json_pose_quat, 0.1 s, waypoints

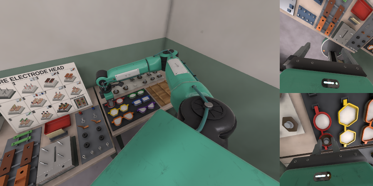R 549 -270 32, 0 0 -100, -94 35 0, 32. L 479 249 290, 0 0 -100, 0 -100 0, 110. Base. Head -49 45. Camera 108 -62 582, 45 -53 -71, -76 -65 0
{"right": {"position": [0.549, -0.270, 0.032], "rotation": [0.002, 0.570, -0.822, 0.002], "gripper": 0.032}, "left": {"position": [0.479, 0.249, 0.290], "rotation": [0.000, 1.000, 0.000, -0.002], "gripper": 0.110}, "base": [0.000, 0.000, 0.000], "head": [-0.862, 0.793]}

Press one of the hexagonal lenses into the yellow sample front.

{"right": {"rotation": [0.002, 0.574, -0.819, 0.002]}, "left": {"position": [0.478, 0.248, 0.291], "rotation": [0.000, 1.000, 0.000, -0.001]}, "head": [-0.858, 0.792]}
